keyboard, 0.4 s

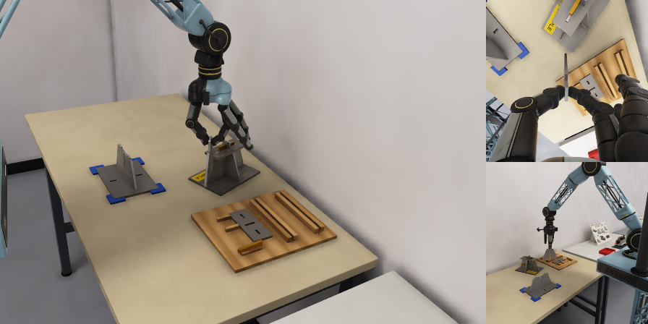R -55 572 1177, 4 100 0, 99 -4 -11, 0, tips 0 -14 175, 30 95 176, 0 9 178, -30 108 170. Camera 1614, 3 48 88, 100 -6 0

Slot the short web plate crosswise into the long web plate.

> a83 r15 w38 e17 l1
